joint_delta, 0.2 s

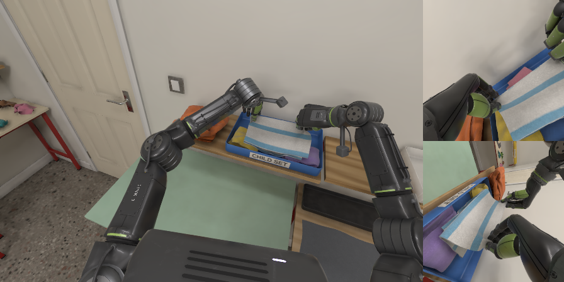R joints 95 18 -56 52 86 -69 -74, 701 -85 467, 66 0 -75, -1 100 0, 0, tips 19 39 124, 21 56 126, 4 49 126, -12 47 121, -27 49 109. L joints 103 15 -76 55 59 -74 40, 703 97 463, 20 0 -98, -98 0 -20, 0, tips 17 -37 125, 25 -51 126, 4 -51 127, -12 -47 121, -28 -50 110. Torso joints 451. Base. Camera 29 4 923, 69 28 -67, 38 -93 0

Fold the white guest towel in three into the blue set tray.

R491497502493495518484500t498521491i498486495m500493496r500500500l499500500 L493492496484488519495500t500475490i495515493m500508496r500500500l500500500 B500500500
